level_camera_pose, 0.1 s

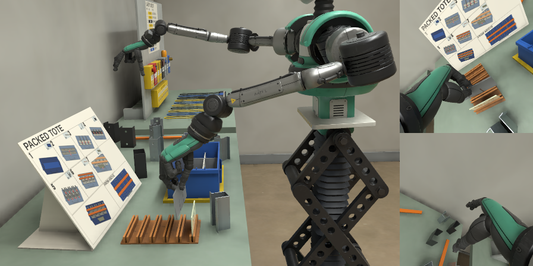R -302 175 1764, -20 98 3, -97 -21 14, 96, tips 15 -12 123, 23 106 124, 6 106 125, -10 40 66, -21 39 59. L -67 379 964, 1 100 -1, 100 -1 -6, 0, tips 15 -41 124, 24 -51 126, 6 -53 125, -10 -42 56, -22 -42 51. Base. Camera 507, -1 25 97, 100 4 0
R424544691480598503403479514096t500500500i500500500m500500500r500500500l500500500 L483595491501600499600499494000t500500500i500500500m500500500r500500500l500500500 B500500500

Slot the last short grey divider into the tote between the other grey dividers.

Ri499500500l500500501 L483592491t506462478i493522488m499517490
